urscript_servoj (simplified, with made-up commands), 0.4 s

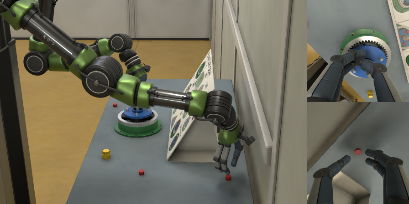R joints 3 44 41 38 -68 109, 742 -198 51, 0 0 -100, -53 -85 0, 34, tips 0 -26 145, 12 25 146, -12 25 147. L joints -2 -21 131 18 -74 152, 381 179 86, 1 0 -100, 87 -50 1, 0, tips 0 -8 139, 12 8 141, -12 7 142. Torso joints 668. Base. Camera 748 -1570 852, -16 91 -39, 99 16 -2
right: servoj([0.0595, 0.7611, 0.7175, 0.6585, -1.1799, 1.9080])
right: rq_move(187)
right: set_thumb([0.000, -0.026, 0.145])
right: set_index([0.012, 0.025, 0.146])
right: set_middle([-0.012, 0.025, 0.147])
left: servoj([-0.0276, -0.3652, 2.2910, 0.3200, -1.2927, 2.6592])
left: rq_move(255)
left: set_thumb([0.000, -0.008, 0.139])
left: set_index([0.012, 0.008, 0.141])
left: set_middle([-0.012, 0.007, 0.142])
set_torso([0.668])
set_base([0.000, 0.000, 0.0000])

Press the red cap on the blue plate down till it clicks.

right: servoj([0.0595, 0.7659, 0.7082, 0.6595, -1.1771, 1.9056])
right: rq_move(186)
left: servoj([-0.0306, -0.3704, 2.2639, 0.3200, -1.2669, 2.6534])
left: set_thumb([0.000, 0.004, 0.144])
left: set_index([0.012, -0.003, 0.146])
left: set_middle([-0.012, -0.004, 0.146])
set_base([0.000, 0.000, 0.0001])
